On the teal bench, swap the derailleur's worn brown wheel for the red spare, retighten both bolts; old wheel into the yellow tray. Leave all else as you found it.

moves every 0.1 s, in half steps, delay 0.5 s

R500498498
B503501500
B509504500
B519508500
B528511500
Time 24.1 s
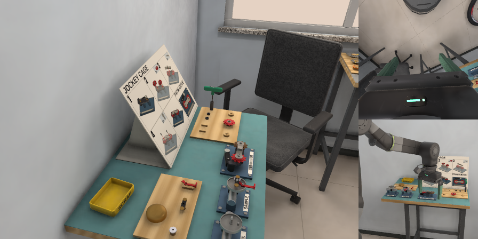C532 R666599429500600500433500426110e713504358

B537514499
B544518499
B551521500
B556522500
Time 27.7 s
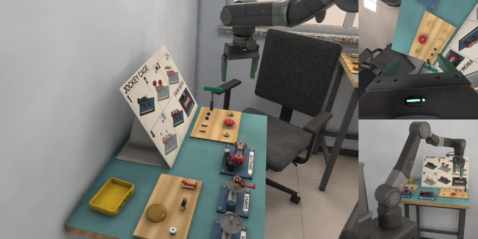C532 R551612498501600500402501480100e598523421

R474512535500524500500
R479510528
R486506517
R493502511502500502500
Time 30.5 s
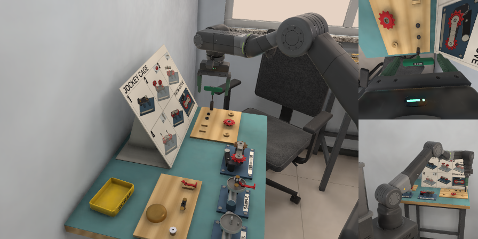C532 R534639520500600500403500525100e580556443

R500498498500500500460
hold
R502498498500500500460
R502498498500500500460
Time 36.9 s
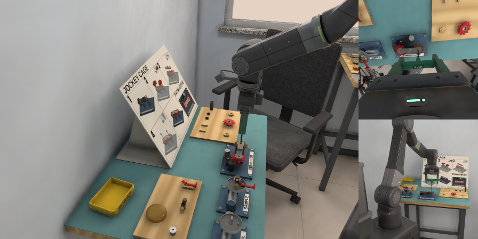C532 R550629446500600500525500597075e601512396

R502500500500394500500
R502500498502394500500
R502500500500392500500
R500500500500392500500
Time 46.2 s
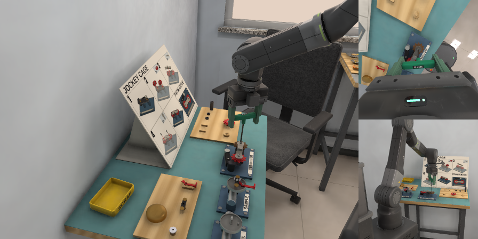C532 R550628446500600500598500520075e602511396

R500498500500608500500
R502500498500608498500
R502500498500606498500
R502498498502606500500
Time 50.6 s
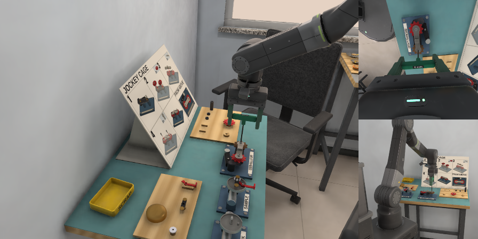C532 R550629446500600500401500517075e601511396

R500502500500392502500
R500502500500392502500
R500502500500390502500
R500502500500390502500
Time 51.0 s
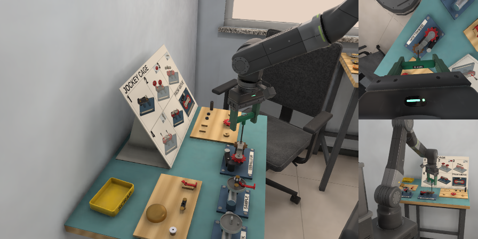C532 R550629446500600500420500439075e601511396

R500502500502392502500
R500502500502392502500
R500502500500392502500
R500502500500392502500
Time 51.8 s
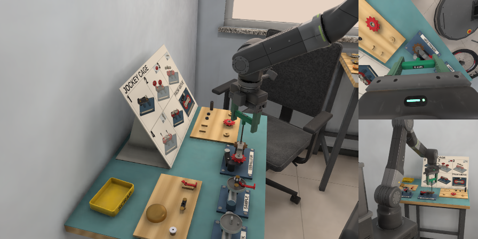C532 R550629446500600500566500425075e602511396

R500496498500438502500
R500490498500486502500
R500490498500540502500
R502494500500584500500
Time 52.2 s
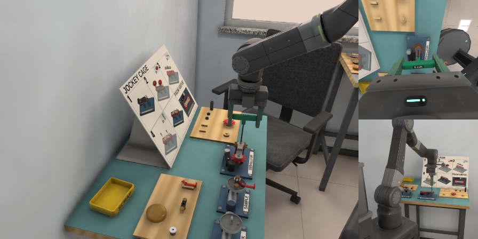C532 R550629446500600500600500497075e601511396

R502498500500604500500
R502498498500606500500
R502498498500606500500
R502498498500608500500
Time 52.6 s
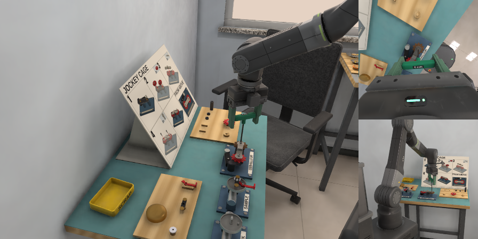C532 R550628446500600500596500528075e602511396

R500500500500608500500
R500500500500606498500
R502498498500606498500
R502498498500608500500
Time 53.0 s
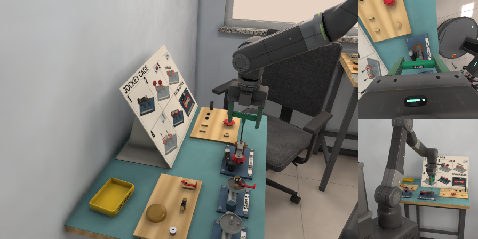C532 R550628446500600500588500453075e602511396

R502498498500608500500
R502498498500606500500
R502498498502606500500
R502498500502608500500
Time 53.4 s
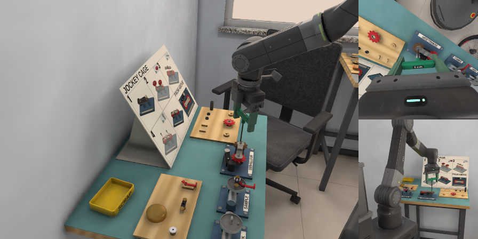C532 R550628446500600500526500403075e602511396

R500500500500608500500
R500500498500606500500
R502498498500606500500
R502498498500608500500
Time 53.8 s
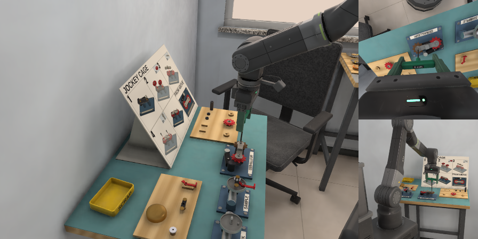C532 R550628446500600500447500415075e602511396

R502498500500608500500
R502498498502606500500
R502498498502606500500
R502498498500608500500
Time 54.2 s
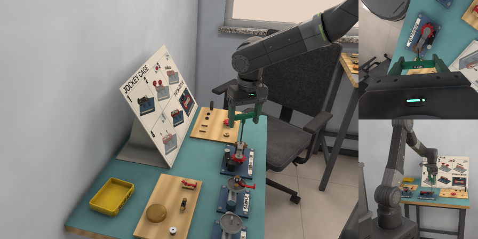C532 R550628446500600500402500481075e602511396

R502498500500608500500
R500500500500606500500
R500500498502606500500
R502498498502600500500
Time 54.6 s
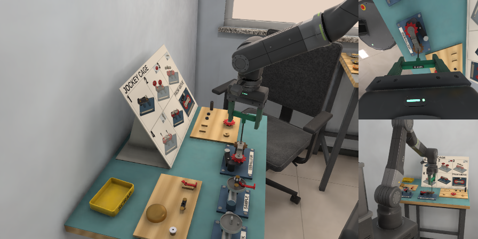C532 R550628446500600500419500559075e602511396

R502498498500562500500
R502498498500522500500
hold
hold
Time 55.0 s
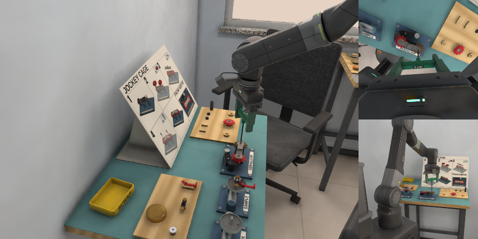C532 R550628446500600500487500599075e602511396

R502504498
R502510498
hold
R500502498
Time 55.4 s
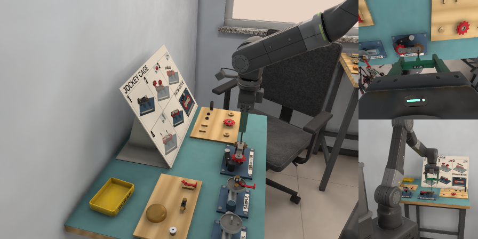C532 R550628446500600500526500597075e602511396

hold
hold
R502502498498456500500
R502502498498410500500
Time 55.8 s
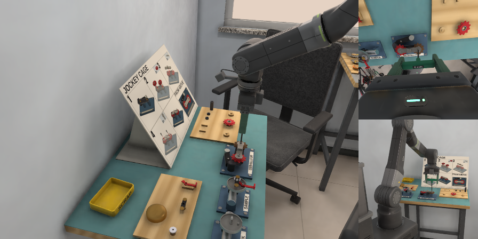C532 R550629446500600500525500597075e602511396

R502502498500394500500
R502502498500392500500
R502502500498390500500
R502502500498390500500
R502502500500392500500
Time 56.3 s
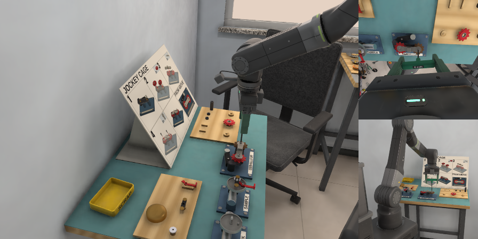C532 R550629446501600500503500600075e601511396

R502502498500392500500
R502502500500392500500
R502502500500392500500
R500502500500392500500
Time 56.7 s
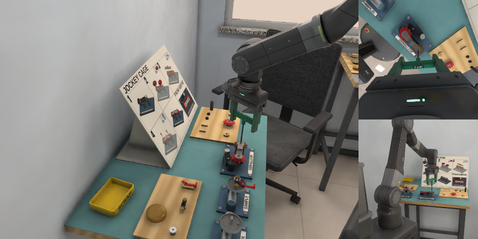C532 R550629446500600500429500570075e601511396

R500502500500392500500
R500502500500390502500
R502502500500390502500
R500502500500392502500
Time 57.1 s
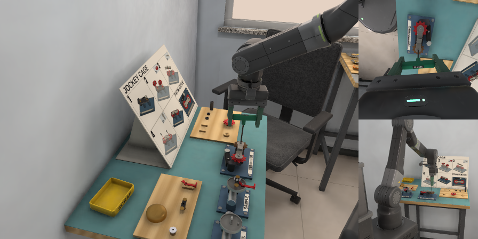C532 R550629446500600500400500496075e602511396

R500502500500392500500
R500502500500392500500
R500502500500392502500
R500502498500392502500
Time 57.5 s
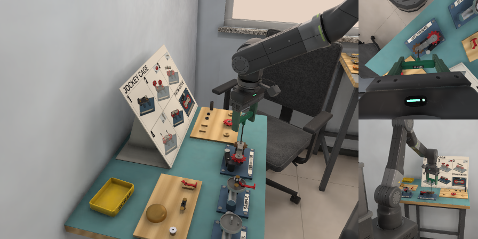C532 R550629446500600500435500424075e601511396

R500502498500392502500
R500502498500390502500
R500502498500390502500
R500502498500392502500
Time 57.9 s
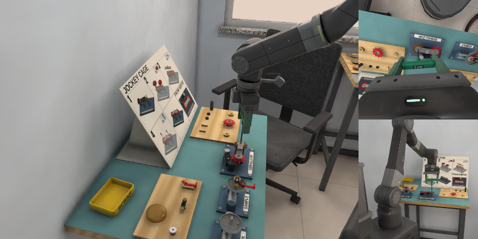C532 R550629446501600500510500401075e601512396

R500502498500392502500
R500502498498392502500
R500502498498400500500
R500496498500436500500
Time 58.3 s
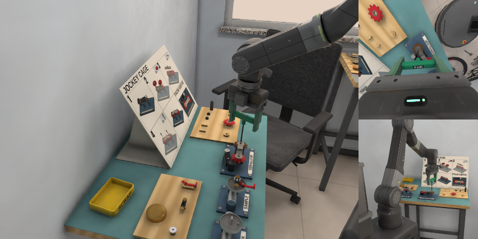C532 R550629446500600500580500440075e601511396

R500490498500484502500
R500490498500542502500
R502494498500586500500
R502498500500602500500
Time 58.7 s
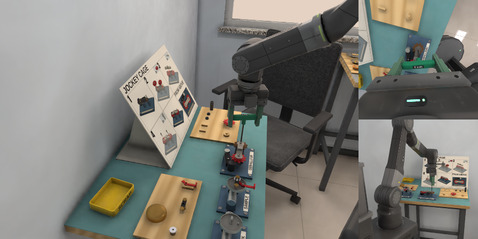C532 R550629446500600500599500516075e602511396

R502498500500606500500
R502498498500608500500
R502498498500606500500
R500498498500606500500
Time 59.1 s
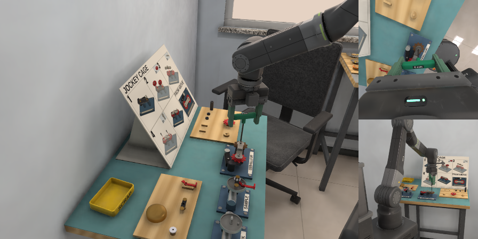C532 R550628446500600500599500511075e602511396

R500500500500608500500
R502500500500608498500
R502498498500606498500
R502498498500606500500
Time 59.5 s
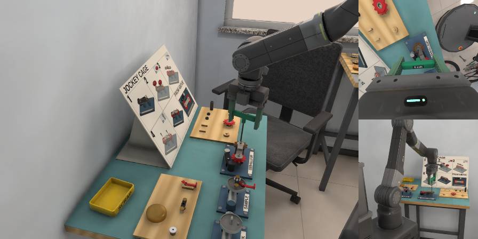C532 R550627446500600500576500435075e602511396

R502498498502606500500
R502498498500608500500
R500498498500608500500
R502500500500608500500
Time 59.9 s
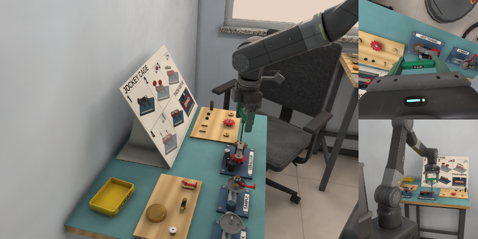C532 R550628446500600500505500400075e602511396

R502500500500606500500
R502498498500606500500
R502498498502608500500
R502498498502608500500
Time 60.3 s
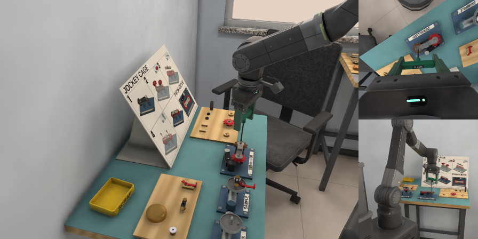C532 R550627446500600500430500428075e602511396

R500498498500606500500
R500498498500606500500
R502498500500608500500
R502498498500608500500
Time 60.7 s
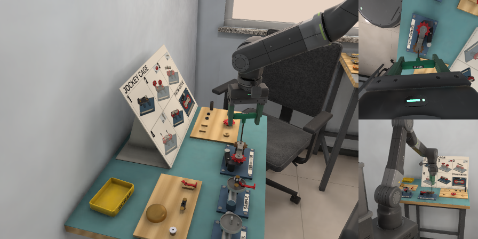C532 R550628446500600500400500501075e602511396

R502500498500606500500
R502500498502606500500
R502498500502600500500
R500498498500562500500
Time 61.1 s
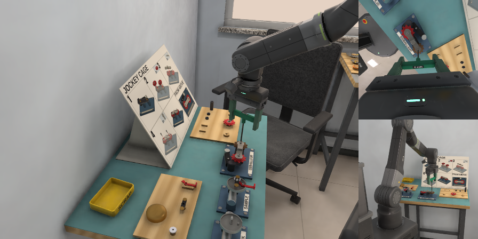C532 R550628446500600500433500574075e602511396

R500498498500522500500
hold
hold
R502504500
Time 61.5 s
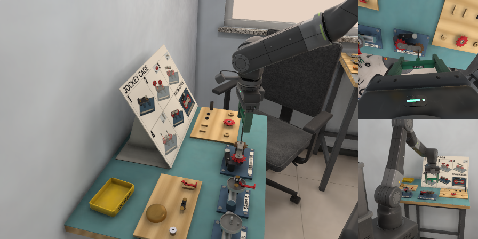C532 R550628446500600500507500600075e602511396

R504510501
R502508498
hold
hold
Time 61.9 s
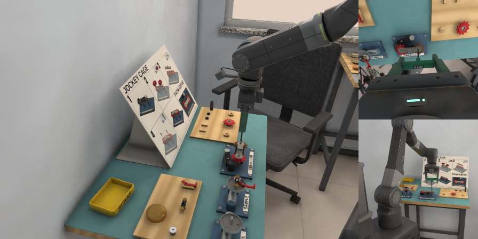C532 R550628446500600500526500597075e602511396

hold
R502502498500456500500
R502502498498412500500
R502502498498396500500
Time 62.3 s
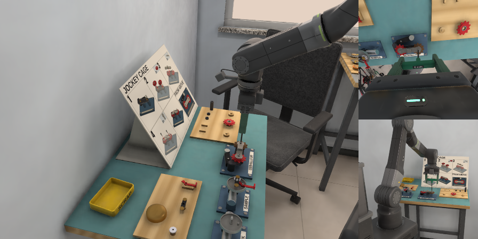C532 R550629446500600500525500597075e602511396

R502502498500394500500
R502502498500394500500
R502502500500394500500
R502502500500394500500
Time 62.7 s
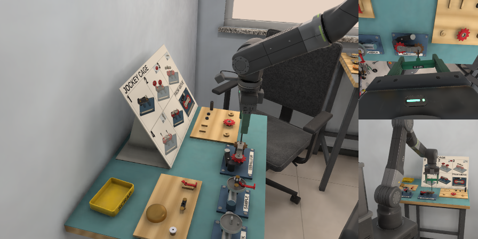C532 R550629446500600500503500600075e602511396

R502502500500396500500
R502502500500396500500
R502502500500394500500
R502502500500394500500
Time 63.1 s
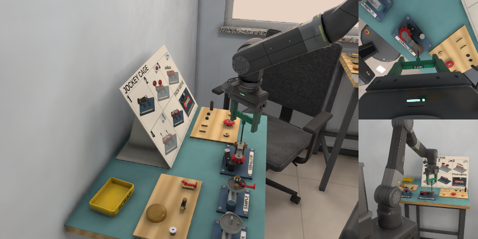C532 R550629446500600500431500572075e602511396

R502502500500394500500
R502502500502394500500
R500502500502394500500
R500502500500394500500
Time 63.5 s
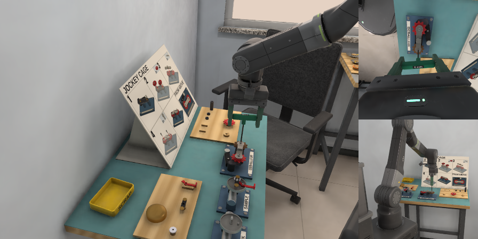C532 R550629446500600500400500501075e602511396

R500502500500394500500
R502502500500394502500
R502502498500394502500
R500502498502394500500
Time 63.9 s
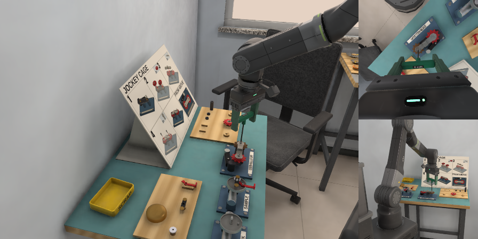C532 R550629446500600500429500429075e602511396

R500502498502394500500
R500502500500394502500
R500502500498394502500
R500502498500396500500
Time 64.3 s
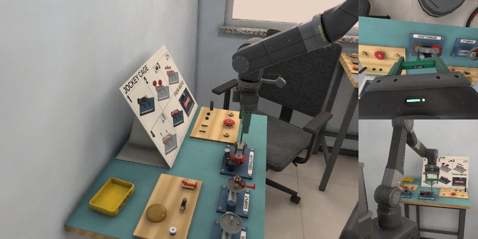C532 R550629446500600499502499400075e602511396

R500502498500396502500
R502502498500394502500
R502502498500400500500
R500502498500438500500
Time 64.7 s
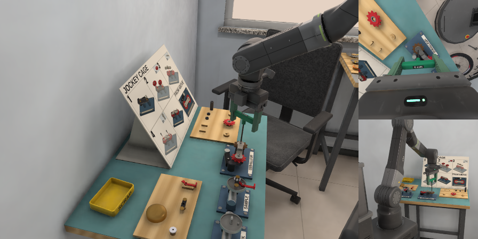C532 R550629446500600500573500431075e602511396

hold
hold
hold
R502496498
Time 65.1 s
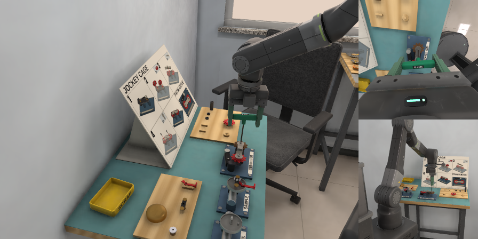C532 R550629446500600500600500503075e602511396

R502488498500504500500
R500482498500536500500
R499482494500572500500
R500486490500590500500
R499488487500596500500
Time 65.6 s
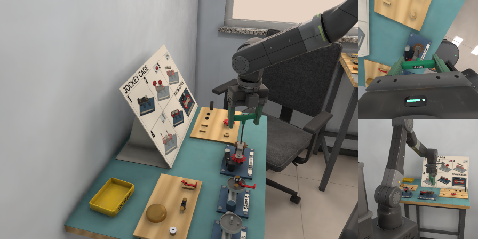C532 R550629446500600500598500521075e602511396

R497490485500596500500
R497492485500596500500
R498494483500598500500
R498496483500598500500
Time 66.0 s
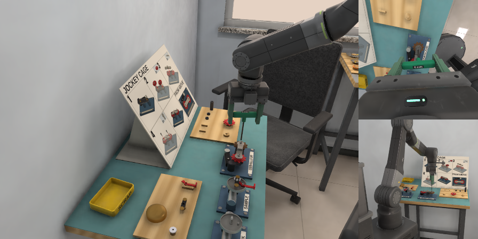C532 R550626445500600500600500493075e603510395

R498498483500596500500
R498498483500596500500
R498498483500598500500
R498500483500598500500
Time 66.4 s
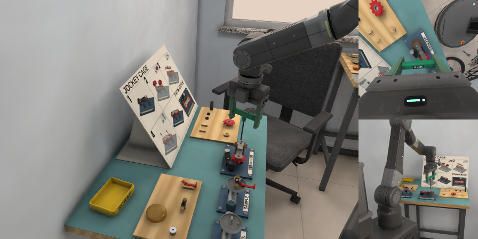C532 R549624442500600500569500428075e604510393

R498500483500596500500
R498500483500596500500
R498500483500598500500
R497500485500598500500
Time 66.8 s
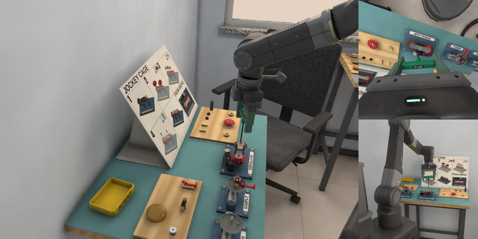C532 R548623439500600500502500400075e605509391

R497502485500596500500
R498504483500596500500
R500506484500598500500
R499506485500598500500
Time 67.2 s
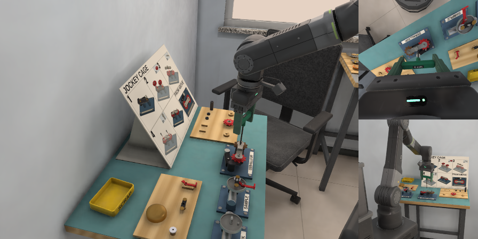C532 R548624435500600500434500425075e605509390

R498510489500598500500
R500512492500592500500
R501512494502564500500
R500508498502534500500
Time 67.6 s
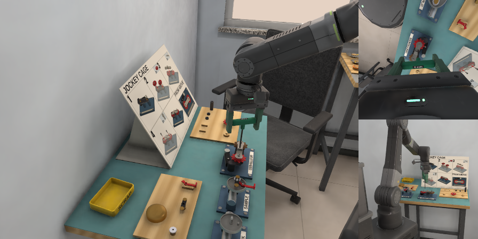C532 R546625432500600500401500489075e605509388

R502504500500514500500
hold
hold
hold
